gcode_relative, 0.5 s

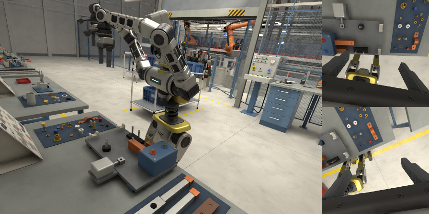R 348 -380 532, 0 0 -100, 0 -100 0, 110. L 402 -31 466, 0 0 -100, 0 -100 0, 110. Base. Camera 686 870 588, -56 -76 -34, -82 56 10

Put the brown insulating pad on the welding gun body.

M100 (base) 28.6 2.8 11.8
